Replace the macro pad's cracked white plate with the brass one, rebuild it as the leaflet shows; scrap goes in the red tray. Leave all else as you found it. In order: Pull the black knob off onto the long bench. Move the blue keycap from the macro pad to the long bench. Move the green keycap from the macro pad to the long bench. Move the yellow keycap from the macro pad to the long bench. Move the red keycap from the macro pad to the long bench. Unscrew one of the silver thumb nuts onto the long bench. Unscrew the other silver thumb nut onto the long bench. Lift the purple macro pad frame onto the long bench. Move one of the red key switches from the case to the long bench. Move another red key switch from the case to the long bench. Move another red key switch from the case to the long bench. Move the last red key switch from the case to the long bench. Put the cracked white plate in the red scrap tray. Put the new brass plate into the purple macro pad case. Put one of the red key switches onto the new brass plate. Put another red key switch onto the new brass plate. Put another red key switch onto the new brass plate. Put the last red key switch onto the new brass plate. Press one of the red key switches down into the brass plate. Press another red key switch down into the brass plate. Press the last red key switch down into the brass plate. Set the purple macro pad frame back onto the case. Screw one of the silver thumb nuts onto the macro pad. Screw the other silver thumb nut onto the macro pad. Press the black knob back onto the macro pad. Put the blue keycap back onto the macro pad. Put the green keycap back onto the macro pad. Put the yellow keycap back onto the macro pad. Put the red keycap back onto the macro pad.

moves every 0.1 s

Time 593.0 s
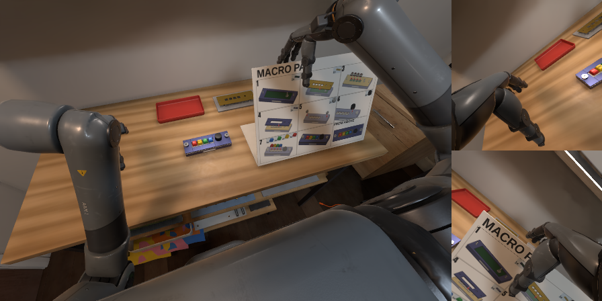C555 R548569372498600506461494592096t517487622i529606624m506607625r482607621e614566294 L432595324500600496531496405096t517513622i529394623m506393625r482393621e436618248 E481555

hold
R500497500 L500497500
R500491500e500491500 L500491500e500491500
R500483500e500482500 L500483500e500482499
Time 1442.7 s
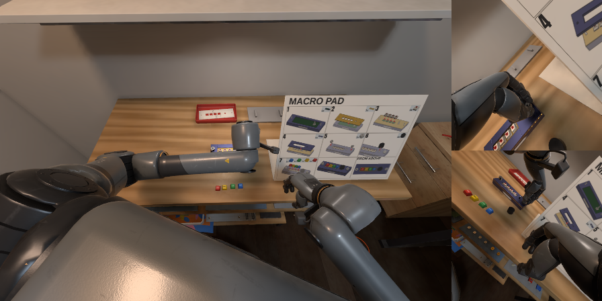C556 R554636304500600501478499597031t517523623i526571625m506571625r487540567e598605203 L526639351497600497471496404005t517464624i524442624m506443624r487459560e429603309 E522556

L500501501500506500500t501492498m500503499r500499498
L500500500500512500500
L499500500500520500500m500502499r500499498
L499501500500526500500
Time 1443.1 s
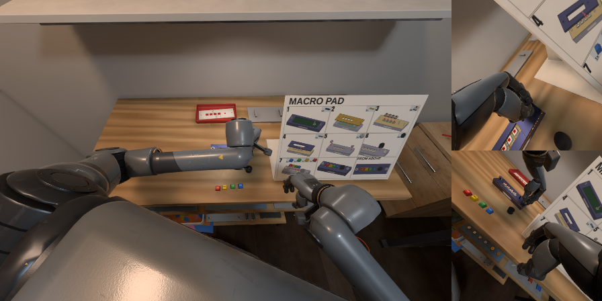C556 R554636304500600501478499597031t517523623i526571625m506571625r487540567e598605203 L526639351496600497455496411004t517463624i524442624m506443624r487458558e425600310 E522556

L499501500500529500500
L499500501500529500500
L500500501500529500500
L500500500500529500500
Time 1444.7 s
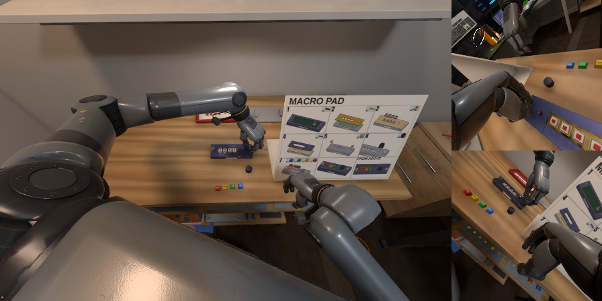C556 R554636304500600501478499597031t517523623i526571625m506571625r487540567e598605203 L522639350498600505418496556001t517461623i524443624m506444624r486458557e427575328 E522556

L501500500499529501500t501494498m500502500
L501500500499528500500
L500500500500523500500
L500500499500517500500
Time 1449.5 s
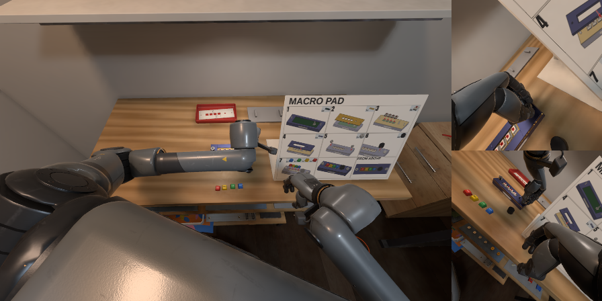C556 R554636304500600501478499597031t517523623i526571625m506571625r487540567e598605203 L526639351497600497463496407008t516466624i524442625m506442625r487458559e427601310 E522556

L499500500500523500500
L499500500500528500500
L499500501500529500500i500504499m500503499r500500499
L499500501500529500500t500494498
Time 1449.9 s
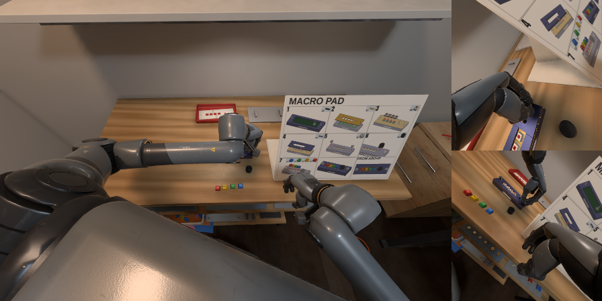C556 R554636304500600501478499597031t517523623i526571625m506571625r487540567e598605203 L526639350495600498430496429004t518464623i524443625m506443624r487458558e420594313 E522556

L500500500500529499500i500505499
L500500500500529499500
L499500501500529500500
L499500501500529500500
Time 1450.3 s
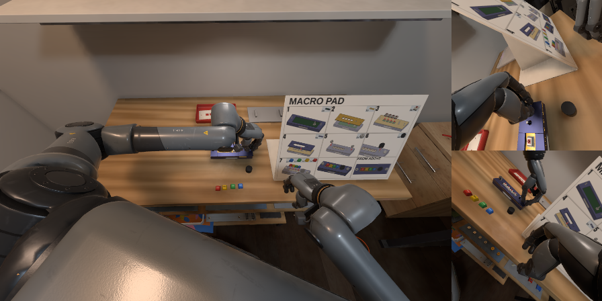C556 R554636304500600501478499597031t517523623i526571625m506571625r487540567e598605203 L525639350495600501409496460004t517464623i524444625m506444624r487458558e416585317 E522556

L499500501499529500500
L499500501499529500500
L500500501500529500500
L500500501500529500500
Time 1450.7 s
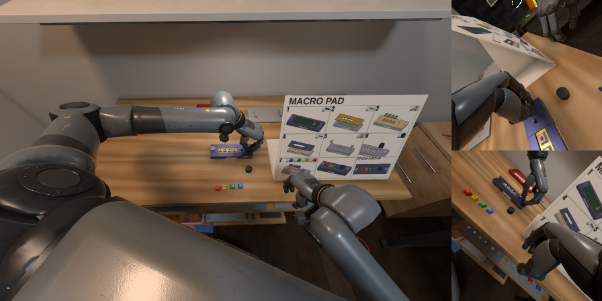C556 R554636304500600501478499597031t517523623i526571625m506571625r487540567e598605203 L524639350496600503400496506004t518464623i524443625m506444624r487458558e417575323 E522556

L499500500500529500500
L500500501500529500500
L500500501500529501500
L500500501500529501500
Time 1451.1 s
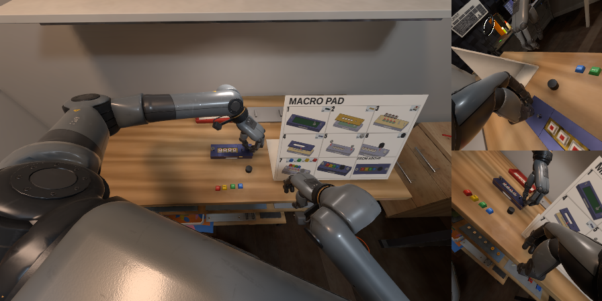C556 R554636304500600501478499597031t517523623i526571625m506571625r487540567e598605203 L523639350497600504409496542004t518464623i524443625m506444624r487458558e424573328 E522556

L500501501500529500500
L500500501500529500500
L500500500500530500500
L501500500500527501500t498494498m500501499
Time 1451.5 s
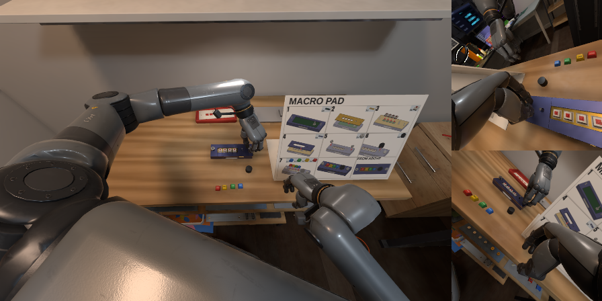C556 R554636304500600501478499597031t517523623i526571625m506571625r487540567e598605203 L522639350500600505439496579004t517464623i524443625m506444624r487458558e433574331 E522556

L501500500500520501500
L500500500500513500500
L500500500500506500500
L501500500
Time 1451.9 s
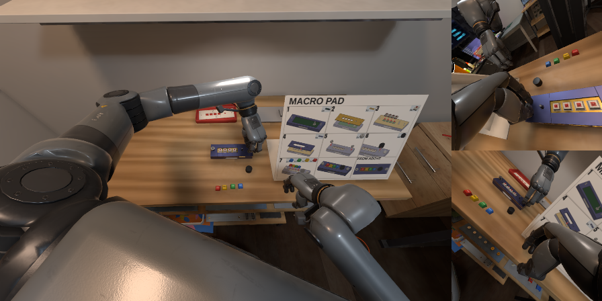C556 R554636304500600501478499597031t517523623i526571625m506571625r487540567e598605203 L522639351501600504452496588005t516465623i524444625m506443624r487458558e439574332 E522556

Lt500496499i500503498
Lr500500501
Lt500498500i500502500m500501500
L501500500500500501500t500499500i500500501m500500501r500500499
L500499501499496501500t500501500i500499501m500499500r500500499
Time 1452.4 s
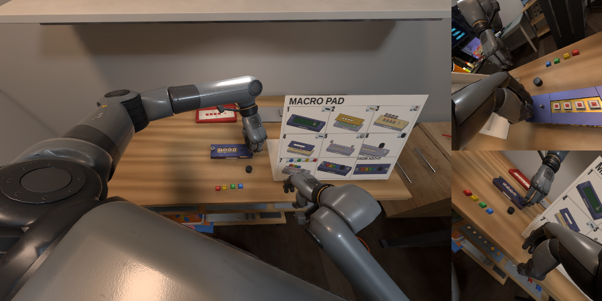C556 R554636304500600501478499597031t517523623i526571625m506571625r487540567e598605203 L522639351500600504452496588004t516464623i524444625m506443625r487458558e440574332 E522556

L500498501499489501500t500502500i500497500m500497500
L499498501500476500500t500503500i500497500m500497500
L499499500501462500500t500504500i500496500m500496500
L499499499500455500500t500502500i500497500e460495488
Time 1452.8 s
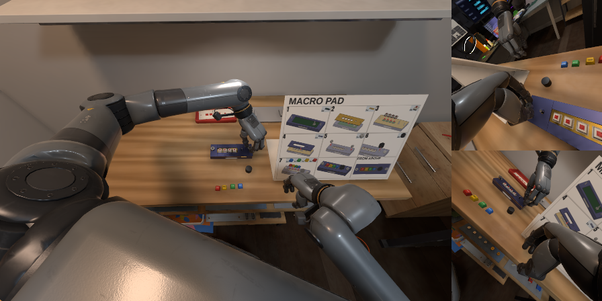C556 R554636304500600501478499597031t517523623i526571625m506571625r487540567e598605203 L522638350497600504420495560012t516468623i525440625m506440624r487458557e431575330 E522556

L500499499500454500500
L500500499500454500500i500498500r500500501
L501500499501454499500i500498500r500501502
L501500499501455499500
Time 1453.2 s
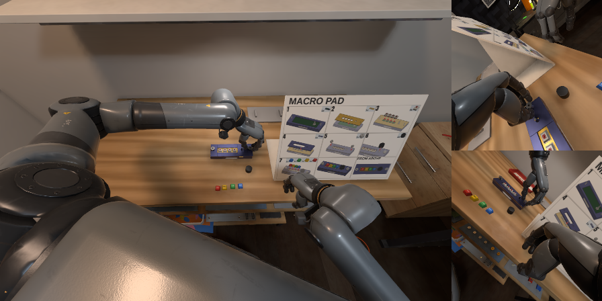C556 R554636304500600501478499597031t517523623i526571625m506571625r487540567e598605203 L524638350495600501400495505014t516468623i525437625m506438624r487458558e418573325 E522556

L501500498501455499500e489527480
L501500499501455499500m500499500r500501504e498537478
L501501499501454499500t501501500i500500499r500501505e507539479
L501501500501454500500r500501506
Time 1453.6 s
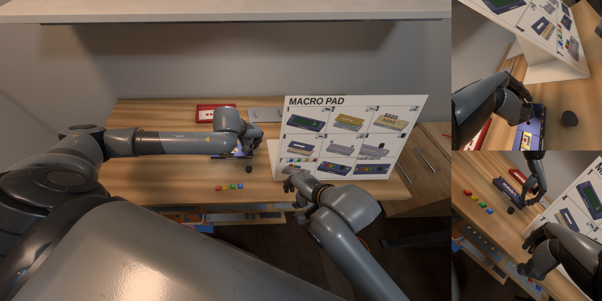C556 R554636304500600501478499597031t517523623i526571625m506571625r487540567e598605203 L526638350496600498424496436014t516468623i525437625m506438624r487460563e416586316 E522556

L501502500501454501500
L501502501501459501500
L501501501501468500500r500500501
L500501500500480501500r500500501
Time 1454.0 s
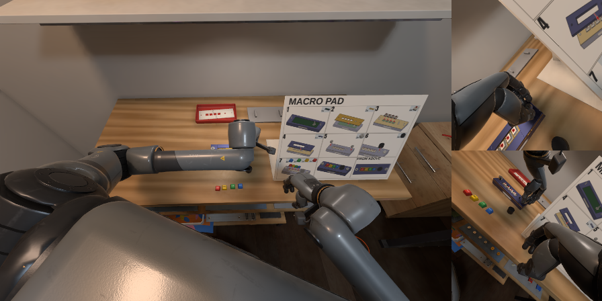C556 R554636304500600501478499597031t517523623i526571625m506571625r487540567e598605203 L526639351498600497464496407015t517469623i525437624m506437624r487460566e426599311 E522556

L499501500500491501500
hold
hold
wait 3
L500500499t500496500i500504500m500504500
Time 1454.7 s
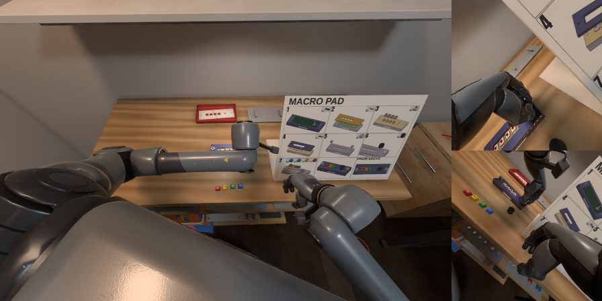C556 R554636304500600501478499597031t517523623i526571625m506571625r487540567e598605203 L526639351498600497471496404015t517469623i525437624m506437624r487460567e428601311 E522556

hold
Lt500496500m500504500
Lt500501500i500504500m500505500
Li500504500
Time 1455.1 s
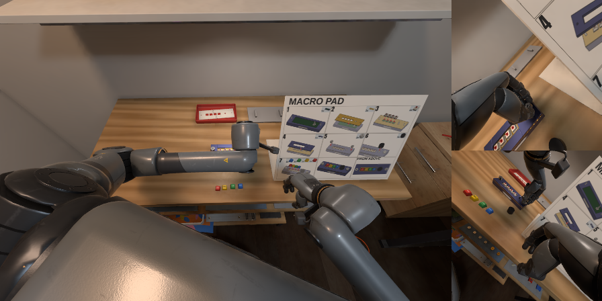C556 R554636304500600501478499597031t517523623i526571625m506571625r487540567e598605203 L526639351498600497471496404009t517467624i525441625m506442625r487460567e428601311 E522556

Lt500497500i500501500m500500499
L500501500t501492498i500501499m500501498r500500498
Lt501490498i500501499r500500497
L500501500500503500500i500502499m500502499
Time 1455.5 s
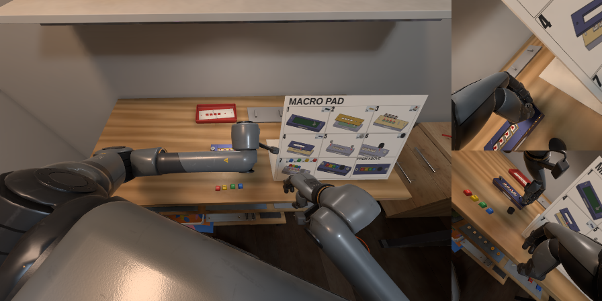C556 R554636304500600501478499597031t517523623i526571625m506571625r487540567e598605203 L526639351498600497471496404007t517465623i525441624m506442624r487460564e428601311 E522556

L500500500500509500500i500503499m500504499r500500497
L500500501500517500500r500500497
L500500501500524500500i500504499
L499500500500529500500r500500497
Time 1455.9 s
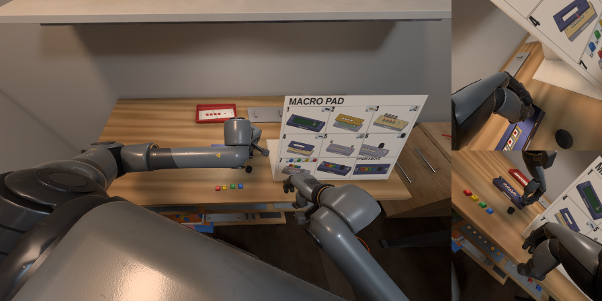C556 R554636304500600501478499597031t517523623i526571625m506571625r487540567e598605203 L526639351496600497450496413004t517464623i524442624m506444624r487460561e423597312 E522556

L499500500500530500500t500493498
L499500500500530500500r500500497
L499500500500531500500r500499498
L499500501500531500500t500494498r500499498
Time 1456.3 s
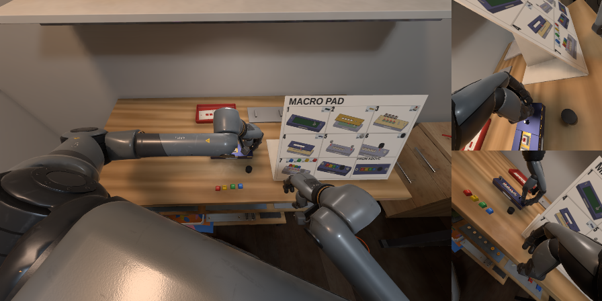C556 R554636304500600501478499597031t517523623i526571625m506571625r487540567e598605203 L525639350495600500414496449004t518463623i524442624m506444624r487459558e417588316 E522556

L500500501500530500500
L500500501499530500500
L499500501499530500500r500499499
L499500501500530499500
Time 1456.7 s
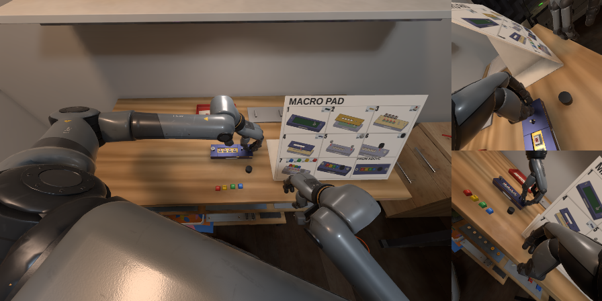C556 R554636304500600501478499597031t517523623i526571625m506571625r487540567e598605203 L524639350495600501401495485004t518463623i524442624m506444624r487459557e416577322 E522556

L499500501500530500500
L500500500500531500500r500499500
L501500500500531500500m500501500
L501499500499531500500
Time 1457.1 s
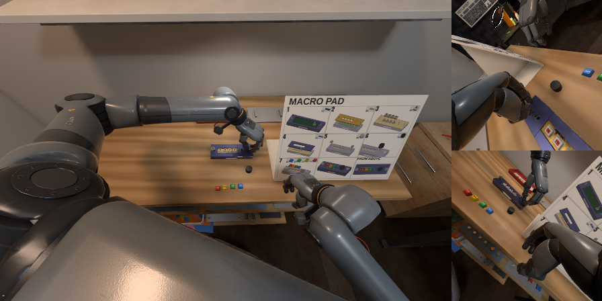C556 R554636304500600501478499597031t517523623i526571625m506571625r487540567e598605203 L523639350497600504404496529000t518461622i524443624m506446623r486457557e421572327 E522556

L500499500499530500500
L501500500500530500500t500496499
L501500500500531500500
L500500500500531500500
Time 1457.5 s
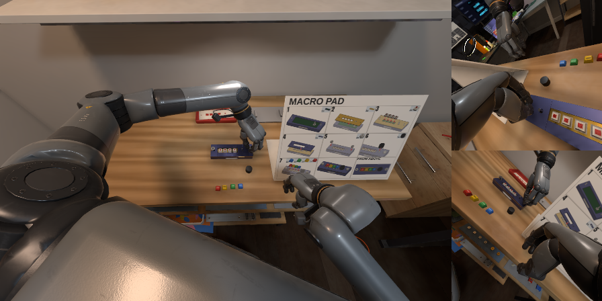C556 R554636304500600501478499597031t517523623i526571625m506571625r487540567e598605203 L522639351500600505430496572000t518461622i524443624m506446623r486457557e430573330 E522556

L501500500500531501500
L501500499500527501500
L500500499500521501500
L500500499500514500500
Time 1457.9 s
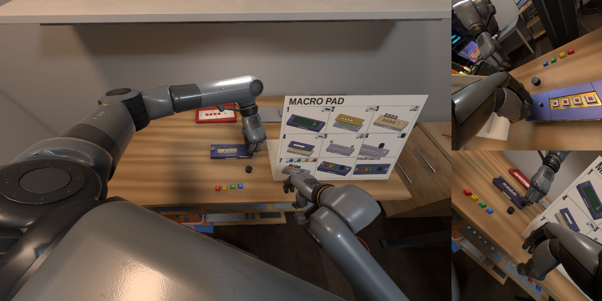C556 R554636303500600501478499597031t517523623i526571625m506571625r487540567e598605203 L521639351501600505457496590000t518461623i524443624m506446623r486457557e440574333 E522556

hold
hold
hold
L500500499499500501500t499497499
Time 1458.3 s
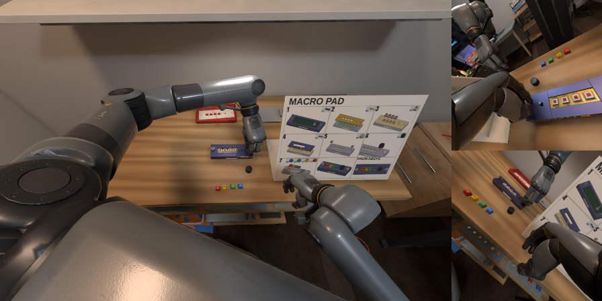C556 R554636303500600501478499597031t517523623i526571625m506571625r487540567e598605202 L522639351502600505462496592000t518461623i524443624m506446623r486457557e442574333 E522556

L500500499499499502500t499501500i500498500m500497500r500501504
L500499499499493501500t499506501i500495501m500493501r500503507
L500498500500484500500t499508501i501494501m500492501r500501506
L500498500500472500500t499507501i500495501m500493502r500500506
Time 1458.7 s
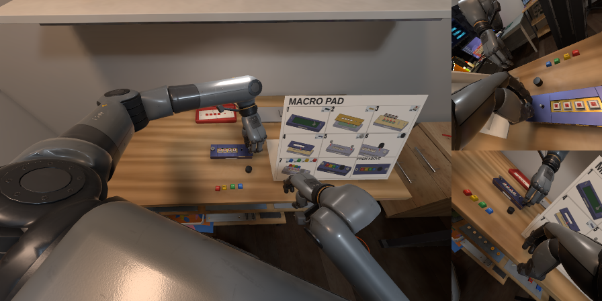C556 R554636303500600501478499597031t517523623i526571625m506571625r487540567e598605203 L522639351500600504452496588009t517465623i525440625m506440624r487460563e439574333 E522556

L500499500500462500500r500500504e465498492
L499499499500458500500t500501500m500499500
L499499499500458500500
L500499499501458500500
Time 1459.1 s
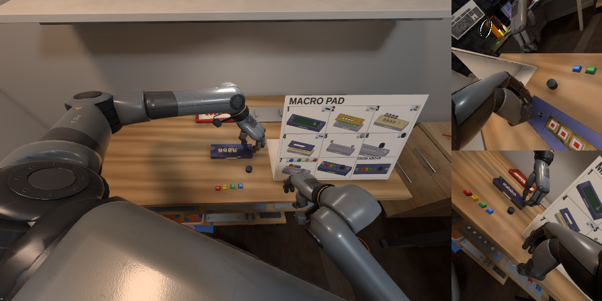C556 R554636304500600501478499597031t517523623i526571625m506571625r487540567e598605203 L523638350496600503408495539015t517469624i525437625m506437624r487460566e425573329 E522556

L500500499501458500500
L501500500501458499500
L501500500500459499500
L501500499500459499500
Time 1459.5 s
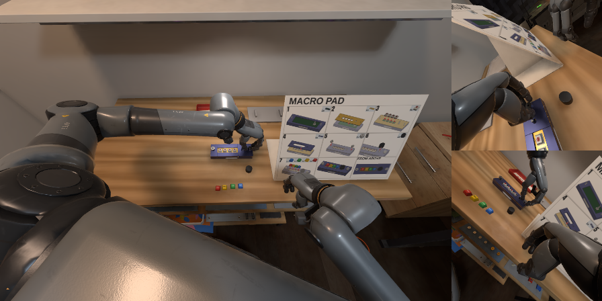C556 R554636304500600501478499597031t517523623i526571625m506571625r487540567e598605203 L524638350495600500402495479015t517469624i525437625m506437624r487460567e416574323 E522556

L501500499501458499500
L501500500501458500500
L501501501501458500500
L500502501501458500500
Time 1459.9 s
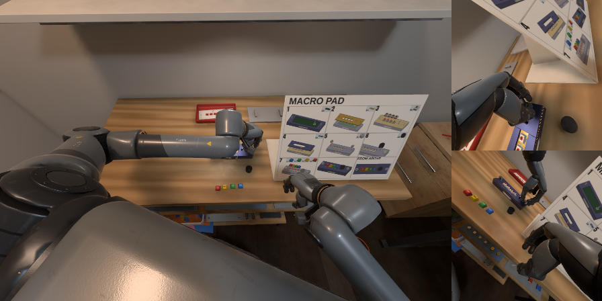C556 R554636304500600501478499597031t517523623i526571625m506571625r487540567e598605203 L526638350497600497432495427015t517469624i525437625m506437624r487460567e417588316 E522556

L500501501501459501500
L500501501501466501500
L501501500501476501500
L500501500501487501500
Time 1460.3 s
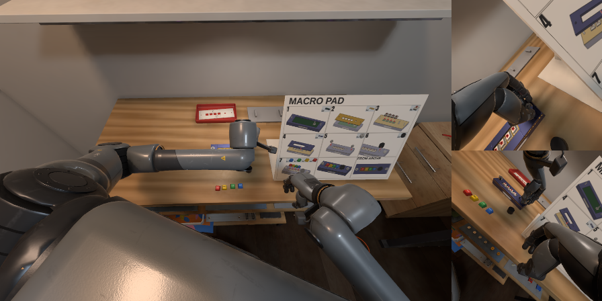C556 R554636304500600501478499597031t517523623i526571625m506571625r487540567e598605203 L526639351498600496470496405015t517469624i525437625m506437624r487460567e426598312 E522556

hold
hold
Lt500497500i500504500m500503500
Lt500495500i499506500m500505500
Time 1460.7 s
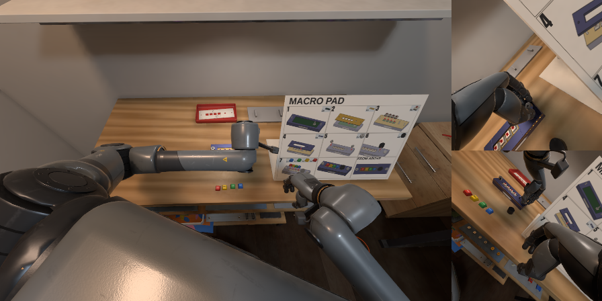C556 R554636304500600501478499597031t517523623i526571625m506571625r487540567e598605203 L526639351498600497471496404013t517468624i525439625m506438624r487460567e428599312 E522556

Lt500495500i499506500
Lt500499500i499507500m500505500
L500500500500501500500t500500499i500501499m500505500
L500501500500506500500t500497499i500504499m500501500
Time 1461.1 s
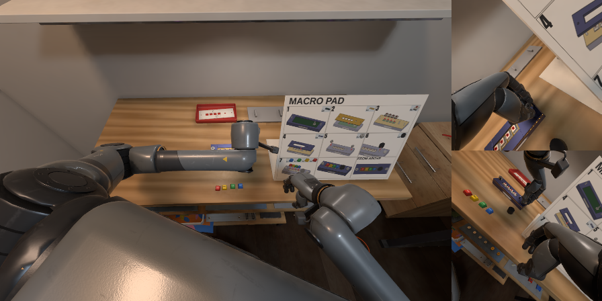C556 R554636303500600501478499597031t517523623i526571625m506571625r487540567e598605203 L526639351497600497470496405009t517468624i524442626m506443625r487460567e428599312 E522556

L499501499500513500500t501492498i500505498m500501499r500500499
L499500499500521500500t501489497i499506498r500500497
L499500500500527500500t501491498i499507498m500503498
L499500500500530500500r500500497
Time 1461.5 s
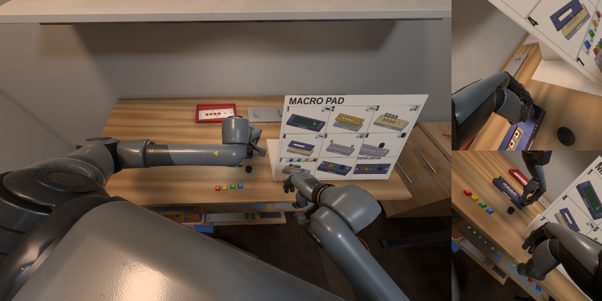C556 R554636304500600501478499597031t517523623i526571625m506571625r487540567e598605203 L526639351496600498445496417005t517465623i524442625m506444624r487460564e421594313 E522556

L499500500500530500500r500500497
L499500500500530500500t500493498
L499500500499530500500i499508497r500500497
L499500501499530500500
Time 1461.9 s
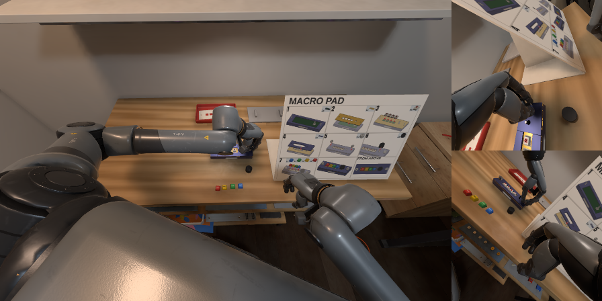C556 R554636304500600501478499597031t517523623i526571625m506571625r487540567e598605203 L525639350495600500415496448004t518464623i524443625m506444624r487459561e416585317 E522556

L499500501500531500500t499493498m500502499r500500497
L499500501500531500500
L499500501500530500500
L499500501500530500500r500499498
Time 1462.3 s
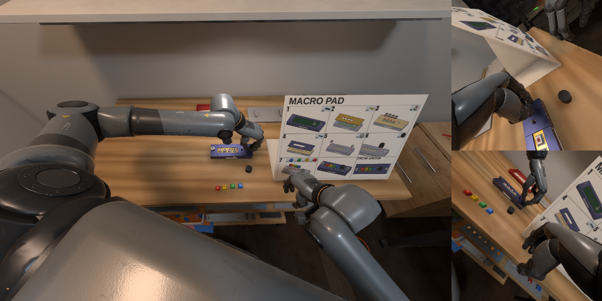C556 R554636304500600501478499597031t517523623i526571625m506571625r487540567e598605203 L524639350496600502400496496005t517464623i524443625m506444624r487459558e416575323 E522556

L499500501500530500500
L499500501500530500500
L499500501500531500500i499508497m500501500r500498499
L500500500500498500500
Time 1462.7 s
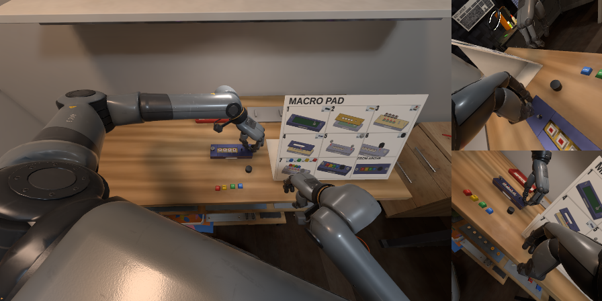C556 R554636303500600501478499597031t517523623i526571625m506571625r487540567e598605203 L523639350497600504406496534006t517465624i525439626m506445624r486458556e422571328 E522556

hold
Lt501492498i499509498
hold
hold
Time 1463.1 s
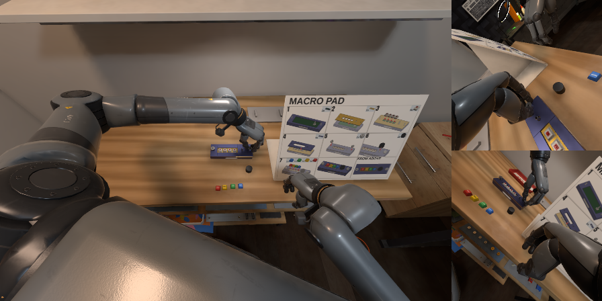C556 R554636304500600501478499597031t517523623i526571625m506571625r487540567e598605203 L524639350497600504402496521005t516465624i525441626m506445624r486457556e420571327 E522556

Lt503494499i499507498
Lt503495499i500506498m500499500r500501502
L500499500t503494498
L500499500500503500500r500501503
L500499500500506500500t502495498
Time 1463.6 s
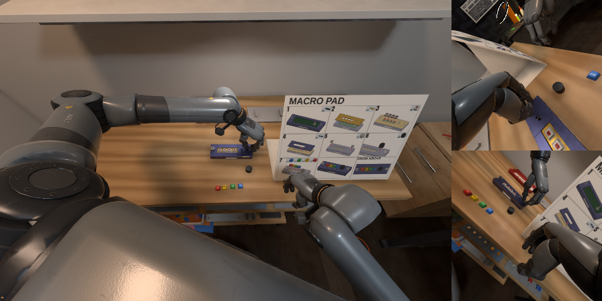C556 R554636303500600501478499597031t517523623i526571625m506571625r487540567e598605203 L524639350497600504403496523006t517465624i525440626m506444624r487458558e420570327 E522556

L500500500500511500500t502495499r500501502
L499500500500516500500r500501502
L499499500500518501500
L499500500500518501500t499495499
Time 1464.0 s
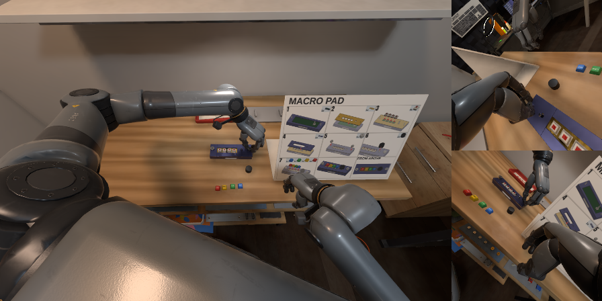C556 R554636303500600501478499597031t517523623i526571625m506571625r487540567e598605203 L523639350497600505411496545007t519465624i525439627m506444624r487459561e424571329 E522556

L499500500500518501500t499494498i499509497
L500500500500499500500m500501500r500500499
L499500500
Lr500499499
